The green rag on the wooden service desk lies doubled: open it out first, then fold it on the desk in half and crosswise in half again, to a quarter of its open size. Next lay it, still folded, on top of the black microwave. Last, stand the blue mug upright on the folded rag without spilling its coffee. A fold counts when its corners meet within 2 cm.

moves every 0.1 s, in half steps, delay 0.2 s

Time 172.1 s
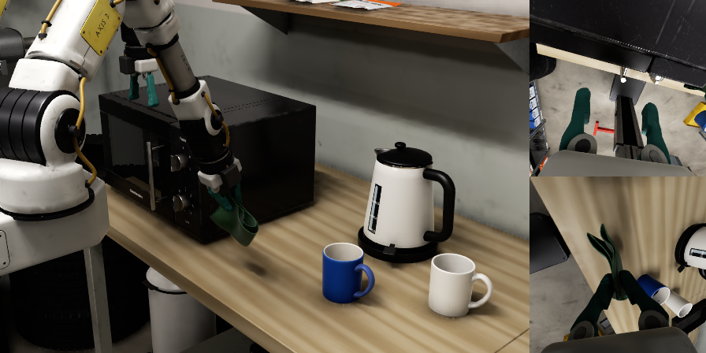C521 R484632548526594522573466559004e443517505 L432595608500600500564500423072e387504555

hold
hold
hold
hold
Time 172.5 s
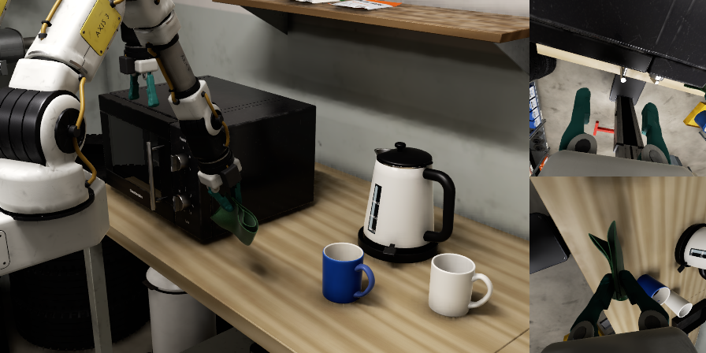C521 R484632548526594522573466559004e443517505 L432595608500600500564500423072e387504555

hold
hold
hold
hold
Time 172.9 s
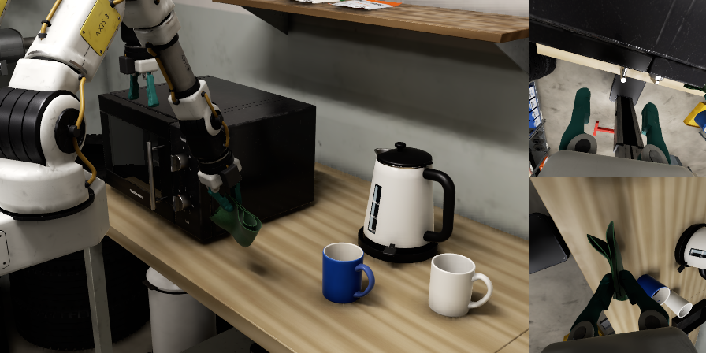C521 R484632548526594522573466559004e443517505 L432595608500600500564500423072e387504555

hold
hold
hold
hold
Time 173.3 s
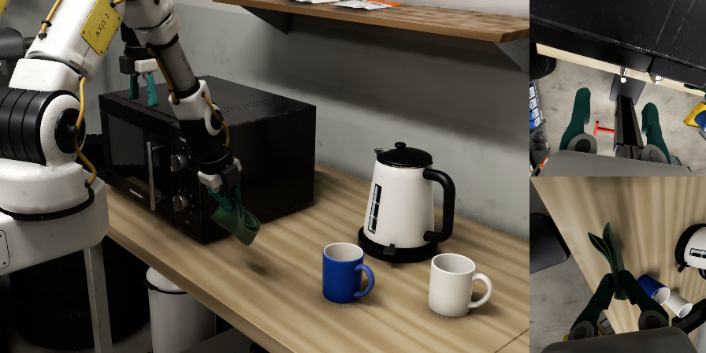C521 R484632548526594522573466559004e443517505 L432595608500600500564500423072e387504555

hold
hold
hold
hold
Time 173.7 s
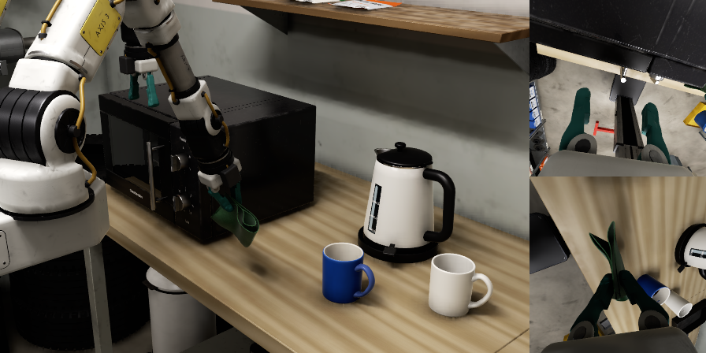C521 R484632548526594522573466559004e443517505 L432595608500600500564500423072e387504555

hold
hold
hold
hold
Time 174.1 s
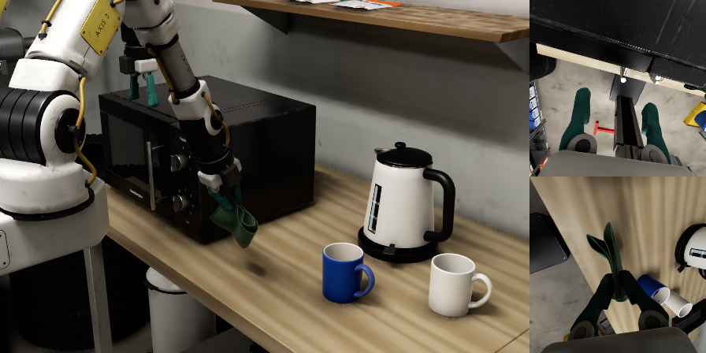C521 R484632548526594522573466559004e443517505 L432595608500600500564500423072e387504555

hold
hold
hold
hold
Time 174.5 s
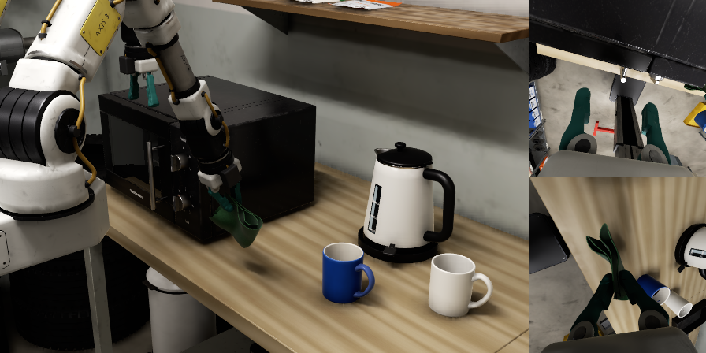C521 R484632548526594522573466559004e443517505 L432595608500600500564500423072e387504555

hold
hold
hold
hold
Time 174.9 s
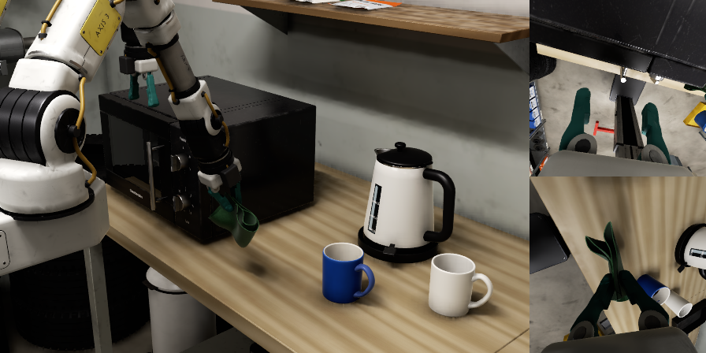C521 R484632548526594522573466559004e443517505 L432595608500600500564500423072e387504555

hold
hold
hold
hold
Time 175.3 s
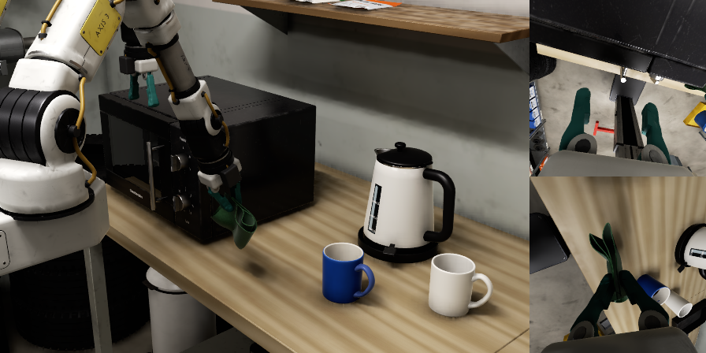C521 R484632548526594522573466559004e443517505 L432595608500600500564500423072e387504555

hold
hold
hold
hold
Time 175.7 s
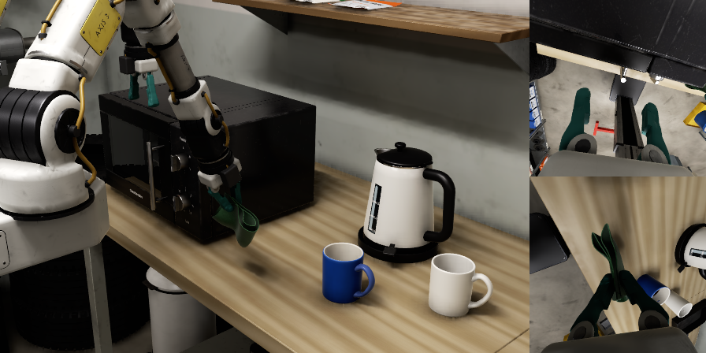C521 R484632548526594522573466559004e443517505 L432595608500600500564500423072e387504555

hold
hold
hold
hold
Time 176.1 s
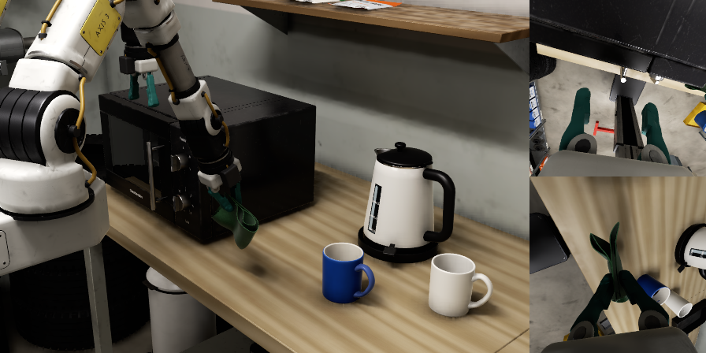C521 R484632548526594522573466559004e443517505 L432595608500600500564500423072e387504555

hold
hold
hold
hold
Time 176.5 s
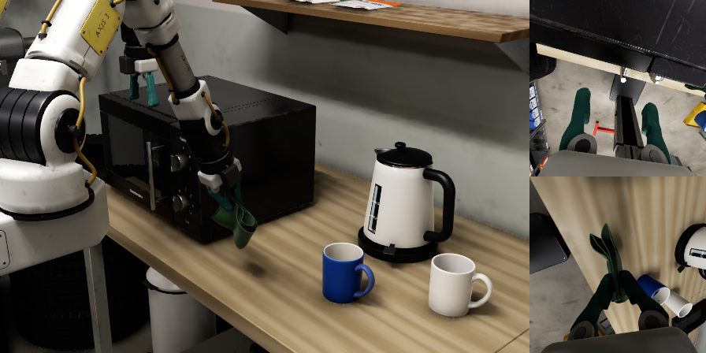C521 R484632548526594522573466559004e443517505 L432595608500600500564500423072e387504555

hold
hold
hold
hold
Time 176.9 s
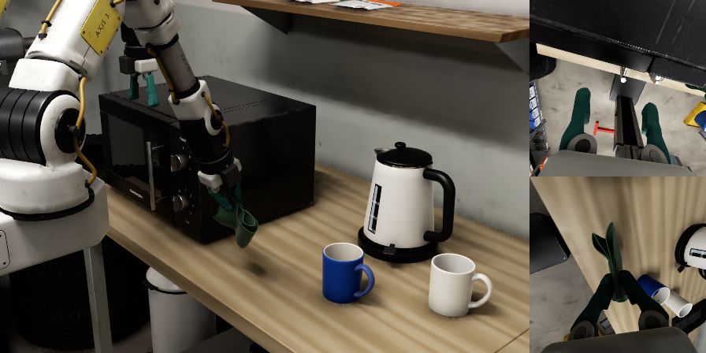C521 R484632548526594522573466559004e443517505 L432595608500600500564500423072e387504555

hold
hold
hold
hold
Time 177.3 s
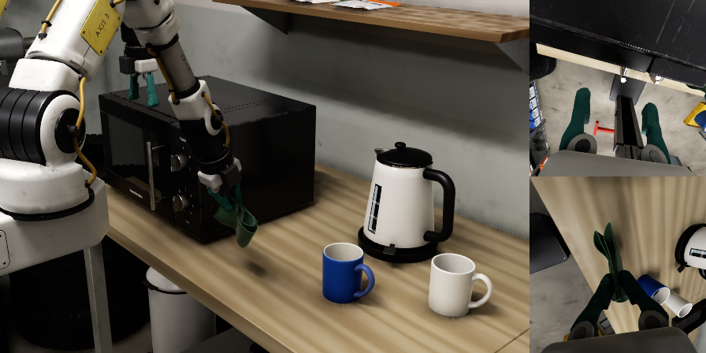C521 R484632548526594522573466559004e443517505 L432595608500600500564500423072e387504555

hold
hold
hold
hold
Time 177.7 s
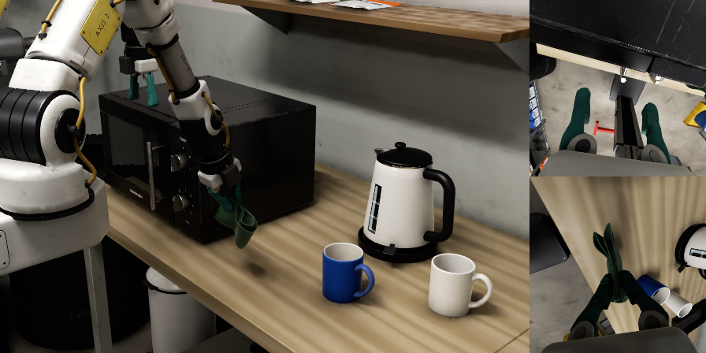C521 R484632548526594522573466559004e443517505 L432595608500600500564500423072e387504555

hold
hold
hold
hold
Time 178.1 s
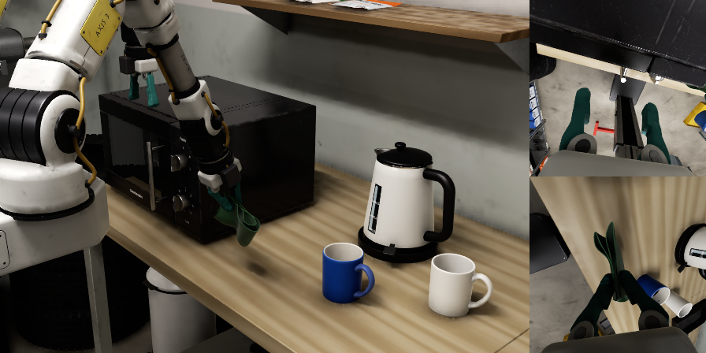C521 R484632548526594522573466559004e443517505 L432595608500600500564500423072e387504555

hold
hold
hold
hold
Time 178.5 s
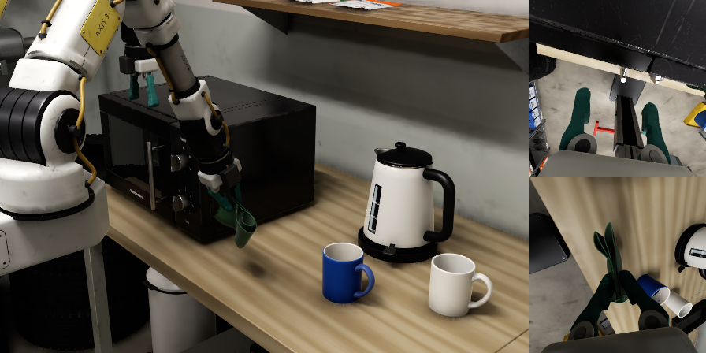C521 R484632548526594522573466559004e443517505 L432595608500600500564500423072e387504555

hold
hold
R492466503
R485430507499500502500
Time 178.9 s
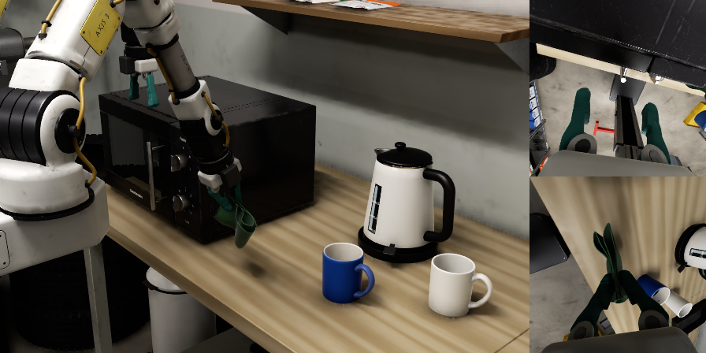C521 R484632548526594522573466559004e443517505 L432595608500600500564500423072e387504555

R476396512497500503500
R472382513
R470374516497500503500
R472370517496500505500
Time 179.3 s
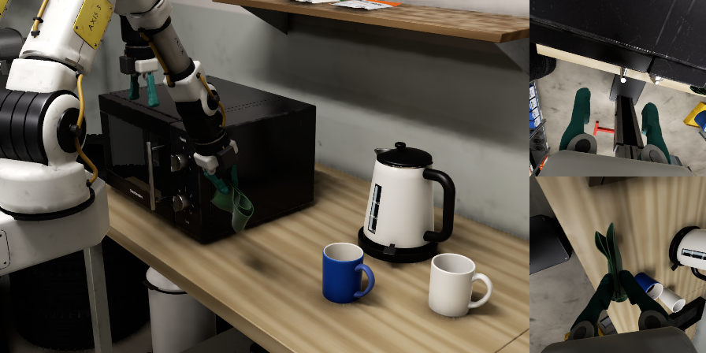C521 R480618550525594521573467560004e436507496 L432595608500600500564500423072e387504555

R472368517
R471370519497500503500
R473374526497498503500
R474382539500494500500
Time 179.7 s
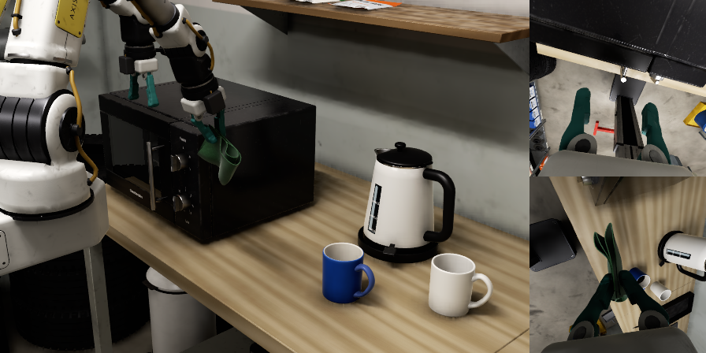C521 R475592554523595520574469560004e430500484 L432595608500600500564500423072e388504555

R483416573508482495500
R492454604517470489500
R497480625525462486500
R498484630527460485500e510530559
